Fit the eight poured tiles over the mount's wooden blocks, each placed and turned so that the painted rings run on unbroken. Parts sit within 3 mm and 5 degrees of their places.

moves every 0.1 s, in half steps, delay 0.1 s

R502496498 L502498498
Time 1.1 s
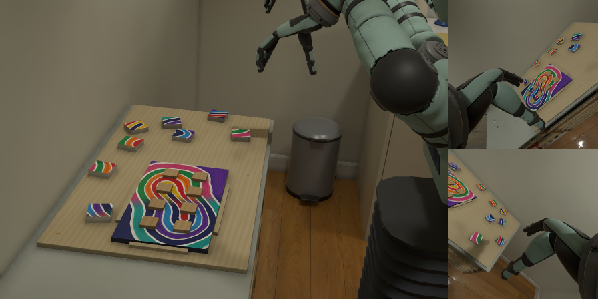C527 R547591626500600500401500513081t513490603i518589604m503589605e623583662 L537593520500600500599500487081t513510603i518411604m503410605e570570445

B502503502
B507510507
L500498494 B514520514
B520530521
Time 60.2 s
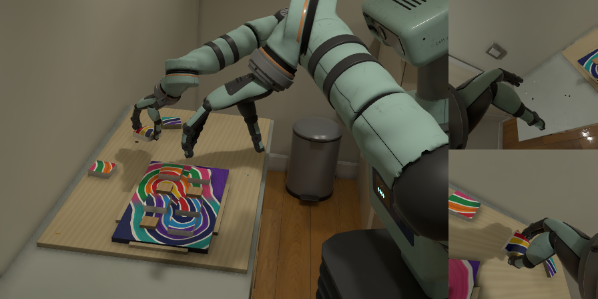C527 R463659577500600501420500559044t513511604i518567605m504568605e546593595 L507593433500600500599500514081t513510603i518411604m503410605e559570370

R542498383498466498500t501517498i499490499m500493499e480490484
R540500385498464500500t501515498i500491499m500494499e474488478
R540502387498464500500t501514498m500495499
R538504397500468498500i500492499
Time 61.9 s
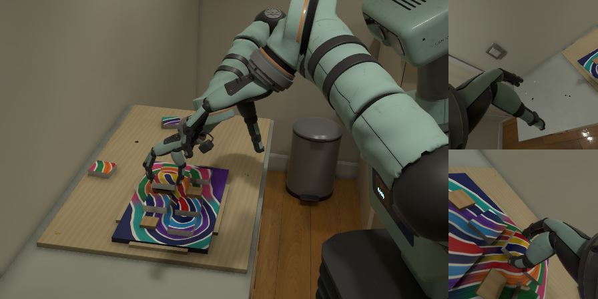C527 R479664530500600500401500513045t513510605i518567605m504568605e536592587 L507593433500600500599500514081t513510603i518411604m503410605e559570370

hold
R500504500
R498510498500498500500
R498508498i499488498
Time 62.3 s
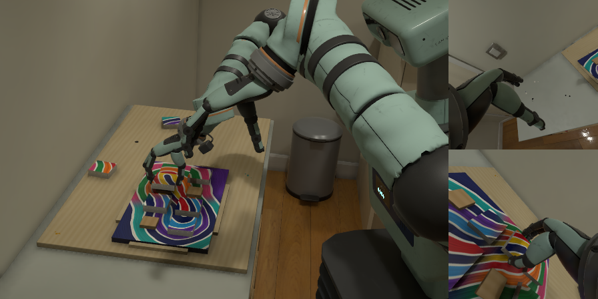C527 R478665530500600500401500513045t513510605i518568606m503568605e536593587 L507593433500600500599500514081t513510603i518411604m503410605e559570370

R500504498
R504500498
R506498498
R506498500
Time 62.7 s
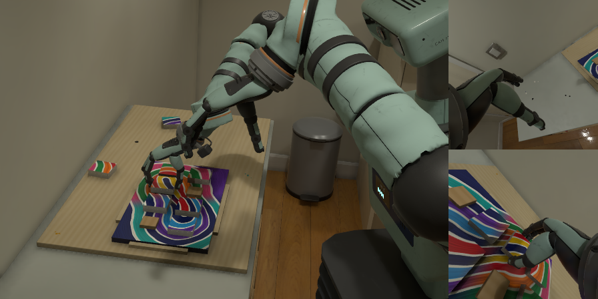C527 R478667529500600500401500512045t513510605i517567605m503568605e535593587 L507593433500600500599500514081t513510603i518411604m503410605e559570370

R504498502
R500498502t501521496i500486498m501491498
R498500502
R500504498
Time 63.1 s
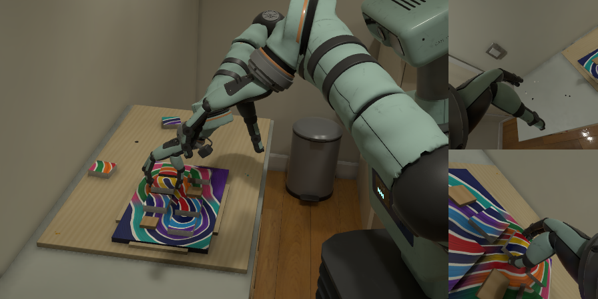C527 R478667530500600500401500512045t513511605i517568605m503568605e535593587 L507593433500600500599500514081t513510603i518411604m503410605e559570370

R504506498
hold
hold
hold
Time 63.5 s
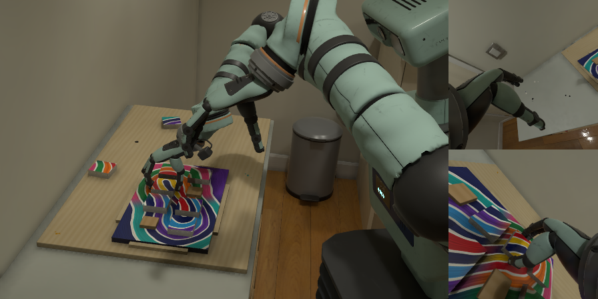C527 R478668530500600500401500512045t513510605i518568605m504568605e535594587 L507593433500600500599500514081t513510603i518411604m503410605e559570370

Rt500510499i500493499m500496499
R504496500t500499500i500499500m500499500
Ri500501500m500501500
R502494498t500499500i500502500m500502500
Rt500499500i500502500m500502500
Rt500498500i500503500m500503500
R502492500t500494500i500505500m500505500
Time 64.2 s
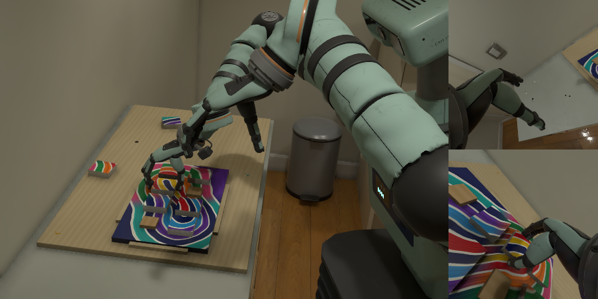C527 R478668530500600500401500513050t513508605i518570605m504570605e535594587 L507593433500600500599500514081t513510603i518411604m503410605e559570370

R502486500t500496500i500504500m500504500
R502480498
R502474500
R494468504
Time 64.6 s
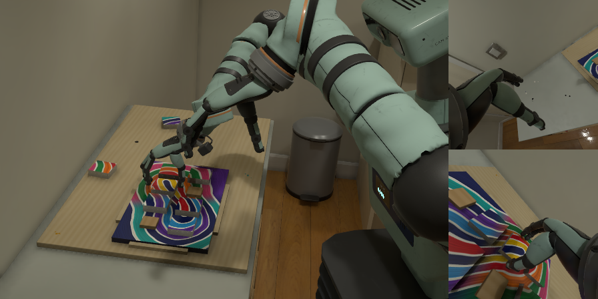C527 R478665530500600500401500512058t513504605i518574605m504574605e535593587 L507593433500600500599500514081t513510603i518411604m503410605e559570370

R478466510500502500500t500497500i500503500m500503500
R448474527500504500500t500496500i500505500m500505500
R419486543500506500500t500496500
R397492556500510500500
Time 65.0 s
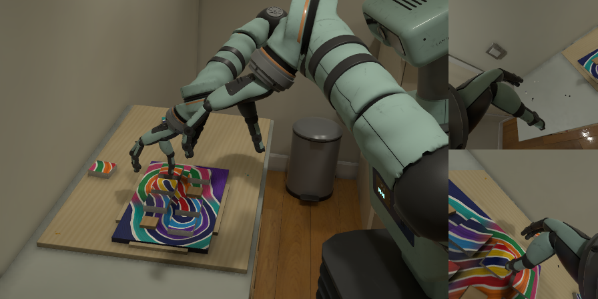C527 R469659534501600500401501514064t513501605i518578606m504578605e536591587 L507593433500600500599500514081t513510603i518411604m503410605e559570370

R387494562500510500500
R395502560500508502500
R411512552502508504500e459520465
R441516535502506504500
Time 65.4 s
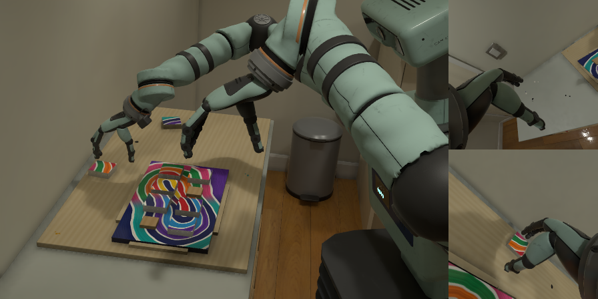C527 R446660547502600499402502521067t513500605i518579605m504579605e530595583 L507593433500600500599500514081t513510603i518411604m503410605e559570370

R470516519
R490510506
R500502502
hold
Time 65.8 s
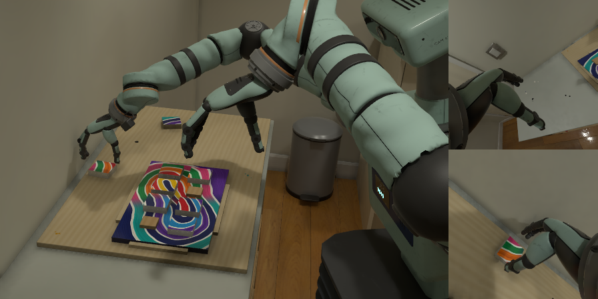C527 R439663551501600500403501523067t513500605i518579605m504579605e525598579 L507593433500600500599500514081t513510603i518411604m503410605e559570370

hold
R504514502500502500500
R506530504
R506532502
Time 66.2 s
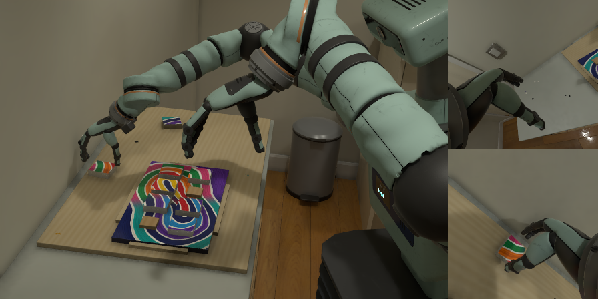C527 R439665551501600500403501524067t513500605i518579605m504579605e525598579 L507593433500600500599500514081t513510603i518411604m503410605e559570370

R506524500t500502500i500498500m500497500
R506514498t500508500i500492500m500492500
R504504498t500511500i500489500m500488500
Rt500511500i500489500m500488500
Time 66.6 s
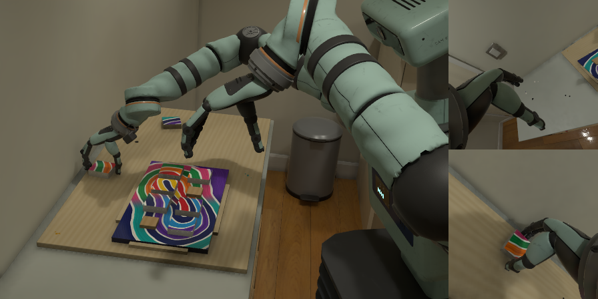C527 R440671551500600500403500524060t513504605i518575606m503577605e525601579 L507593433500600500599500514081t513510603i518411604m503410605e559570370

Rt500503500i500498500m500498500
Rt501517498i499490499m500494499
Rt502533492i499480496m500490498
R502492500t504541486i499472493m500486497
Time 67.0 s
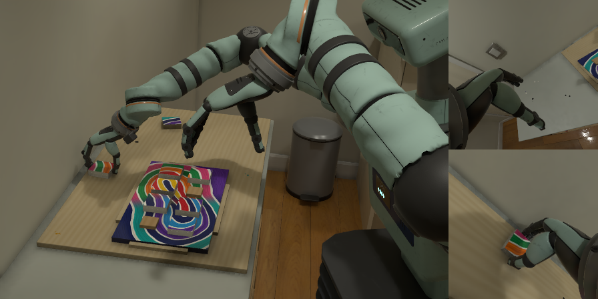C527 R440671551500600500403500524046t513511605i518569606m503571605e525601579 L507593433500600500599500514081t513510603i518411604m503410605e559570370

R502482500
R502466498i499470492m501484497
R504458498t503534489i499474494m501485497
R504470500t502528492i499478496m500488498
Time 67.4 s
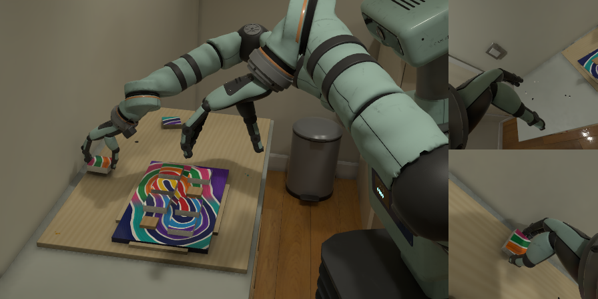C527 R440667551501600500403501524044t513513605i518569605m503570605e525599579 L507593433500600500599500514081t513510603i518411604m503410605e559570370

Rt502521496i500484498m500492499
Rt501515497i500488498m500494499
Rt501511498i500491499m500495499
R504494498500502500500t500507499i499494499m500497500
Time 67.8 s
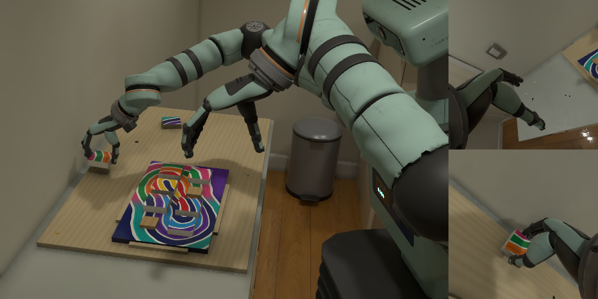C527 R440665551501600500403501524045t513511605i518568605m503569605e526598580 L507593433500600500599500514081t513510603i518411604m503410605e559570370

R510484496500508500500t501509499i499492499
R516474494500518500500t501516498i500489499m500495500
R528472487500540500500t502525495i500483497m500492498
R540476481502562500500t503532492i500479496m500489498
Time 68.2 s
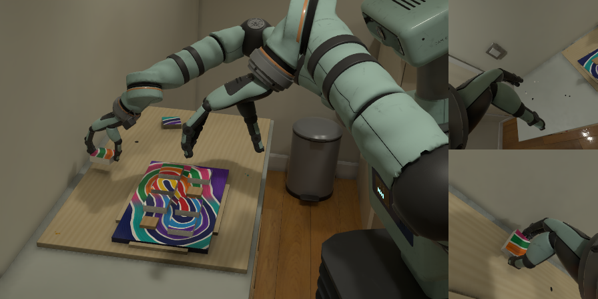C527 R442661551501600499406501535045t513511604i518568605m503569605e526596580 L507593433500600500599500514081t513510603i518411604m503410605e559570370

R550486477502576500500i499479496m500490498
R554494475500582500500t503530492
R554496475500584498500t502528493i499481496
R556496477502584498500t502525494i499483497m501492498
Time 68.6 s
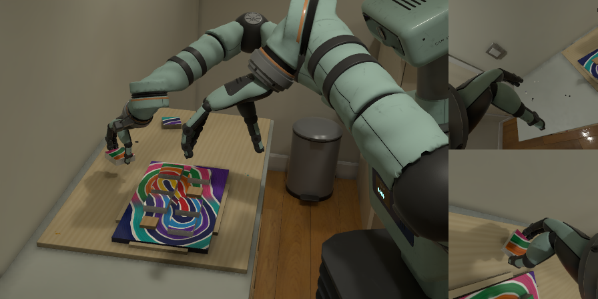C527 R453659546500600499441501581044t513511604i518568605m503568605e523592573 L507593433500600500599500514081t513510603i518411604m503410605e559570370

R556494477502584498500t501522496i500485498m501493499
R554494475502586498500t501518497i500487498m500494499
R554496473502586498500t501516498i500489499m500495499
R556498473500586498500t501514498i499490499
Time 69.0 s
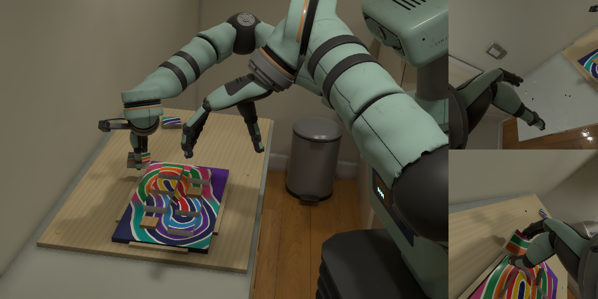C527 R465659540499600500502500600045t513511604i518568605m503569605e518589563 L507593433500600500599500514081t513510603i518411604m503410605e559570370

R556498475500586498500m500496499
R556498477500584498500t501518497i499488498m500495499
R558500475500584498500t502523496i499484498m500493499
R558500475500586498500t502526494i500482497m500491498
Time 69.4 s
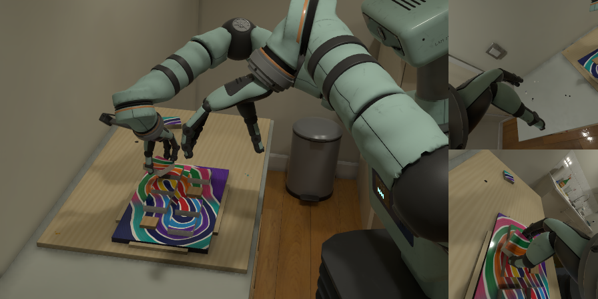C527 R477659535499600500562501578045t513511604i518568605m503569605e516591560 L507593433500600500599500514081t513510603i518411604m503410605e559570370

R556500477498586498500t502527494
R556500479498584498500
R554500481498582498500t502525495
R550504481498576498500t502524495i499484497m500492498
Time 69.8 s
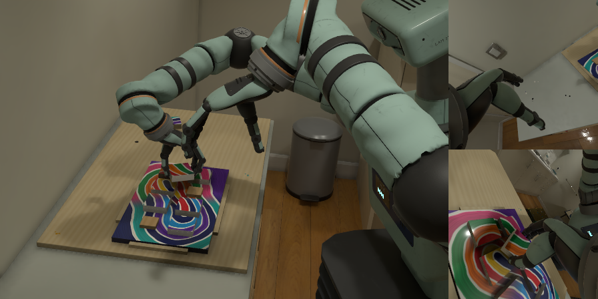C527 R488659529499600501597501525044t513511604i518568605m503568605e517599567 L507593433500600500599500514081t513510603i518411604m503410605e559570370

R538512485498558498500t502522496i499485498m500493499
R524518492498538498500t501521496i499487498m500494499
R512518496500520498500t501519497
R504514498
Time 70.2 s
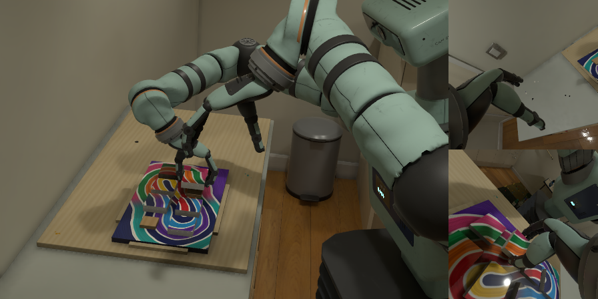C527 R495662527500600501599500487045t513511604i518568605m503568605e522608577 L507593433500600500599500514081t513510603i518411604m503410605e559570370

R502506498498500500500t501518497i500488498
Rm500495499
R504498500t501520497i499487498m500494499
Rt501522496i499486498
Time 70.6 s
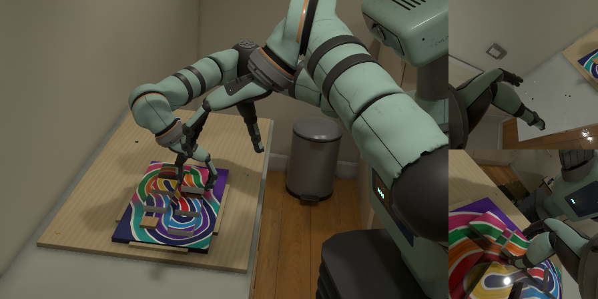C527 R495664527500600500599500486045t513511604i518568605m503568605e522610577 L507593433500600500599500514081t513510603i518411604m503410605e559570370

Rt502523496i499484498m501493499
Rt502524495
R502502498i500484497
R504508496
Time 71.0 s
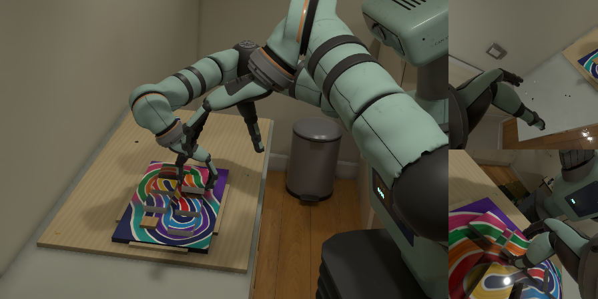C527 R495664527500600500599500486045t513511604i518568606m503568605e522610577 L507593433500600500599500514081t513510603i518411604m503410605e559570370

R504510496
R506508498t502522496i499485498
R504504500
R500502502
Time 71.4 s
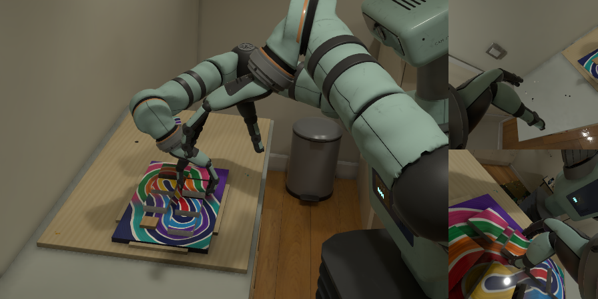C527 R495667526500600500599500486045t513511604i518567605m504568605e522611577 L507593433500600500599500514081t513510603i518411604m503410605e559570370

R500500500t502521497i499486498
R502498496t501520497m500494499
Rt501519497i500487498
R506498496
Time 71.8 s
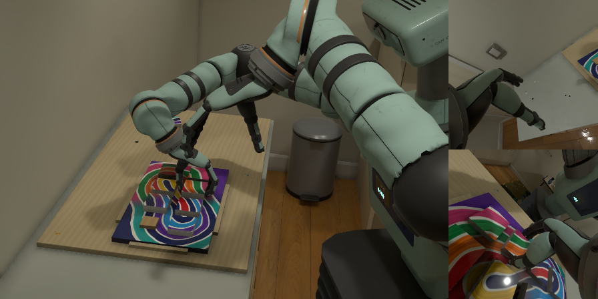C527 R495668526500600500599500486045t513511605i518568605m504568605e522611577 L507593433500600500599500514081t513510603i518411604m503410605e559570370

R506502498t501521496i500486498m500493499
R504506500t501523496i499485498
R502506500
R502506500
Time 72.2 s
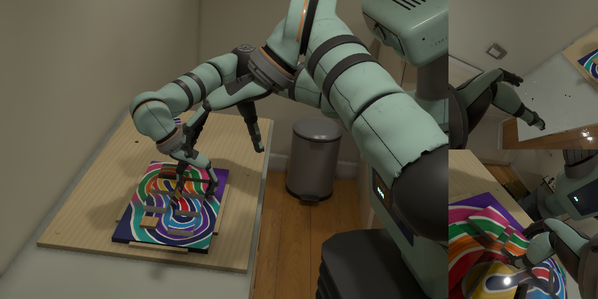C527 R495668526500600500599500486045t513510605i518567605m504568605e522612577 L507593433500600500599500514081t513510603i518411604m503410605e559570370

hold
hold
R502502500t500512498i500493499m500497499
R502498500t500499500i500499500m500499500
Ri500501500m500501500
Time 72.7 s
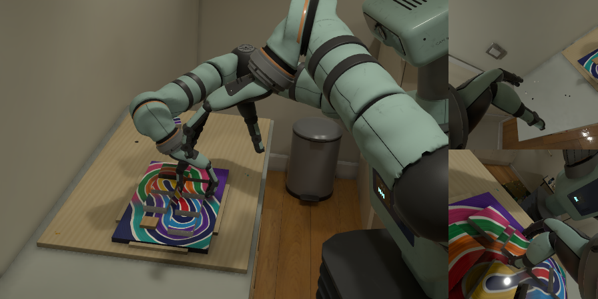C527 R495668526500600500599500486045t513510605i518567605m504568605e521612577 L507593433500600500599500514081t513510603i518411604m503410605e559570370

R502498500t500498500i500502500m500502500
Rt500499500i500502500m500503500
R502496500t500498500i500503500m500503500
R502492500t500495500i500506500m500506500
R502488500t500496500m500504500
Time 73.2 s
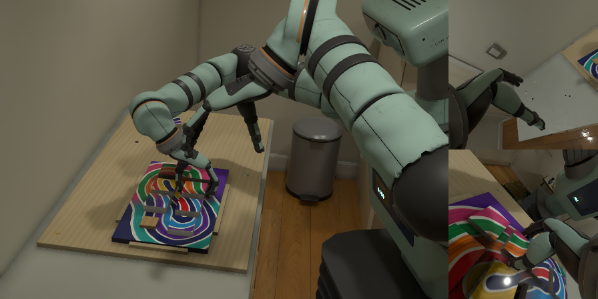C527 R495668526500600500599500486051t513507605i518570605m504571605e522612577 L507593433500600500599500514081t513510603i518411604m503410605e559570370

R502480498t500498500i499503500m500502500
R502472500
R500466508500496500500
R496464520500488500500t500497500i500503500m500503500
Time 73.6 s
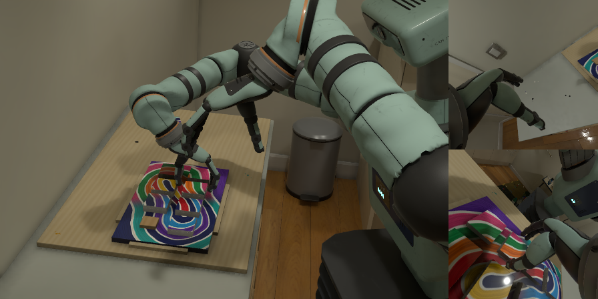C527 R495663526500600500599500487058t513504605i518575605m504574605e522610577 L507593433500600500599500514081t513510603i518411604m503410605e559570370

R491472552500470500500t500496500i500504500m500505500
R486484584502450500500i500504500
R482492608502438500500
R478496622500432500500
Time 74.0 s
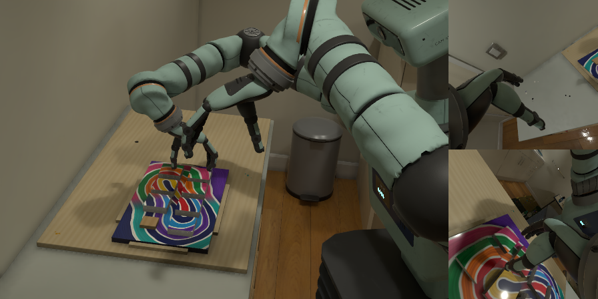C527 R492659541500600500599500515065t513501605i518578606m504579605e524602578 L507593433500600500599500514081t513510603i518411604m503410605e559570370

R476496624502428500500
R478496622502428502500
R478494622502428502500
R478494622504426500500
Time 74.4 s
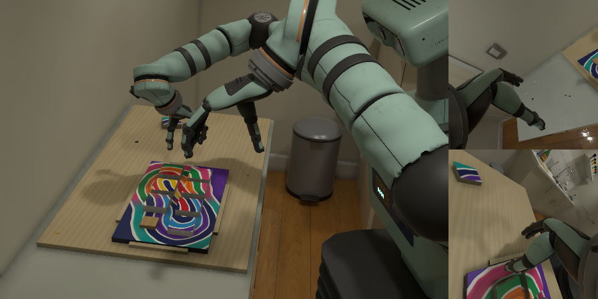C527 R486659568500600498577501564066t513500605i518579606m504579605e530593582 L507593433500600500599500514081t513510603i518411604m503410605e559570370

R478496622504426500500
R478498622502428502500
R478498620502428502500
R478500616502428502500
